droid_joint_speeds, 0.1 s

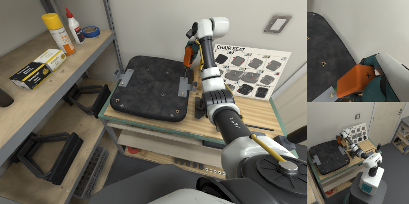R joints 53 28 71 24 -86 -2, 625 -455 267, 4 3 -100, 99 -13 3, 31, tips 9 22 123, 26 71 125, 5 67 124, -10 43 56, -22 42 51. Torso joints 381. Base. Head -20 50. Camera 72 -30 677, 59 -22 -78, -34 -94 0

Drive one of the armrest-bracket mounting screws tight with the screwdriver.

[0.00, 0.00, 0.00, 0.00, 0.00, 0.00, 0.83, 0.000, 0.000, 0.000, 0.000, 0.000, 0.000, 0.000, 0.000, 0.000, 0.000, 0.000, 0.000, 0.000, 0.000, 0.000, 0.000, 0.000, 0.000, 0.00, 0.00, 0.00]
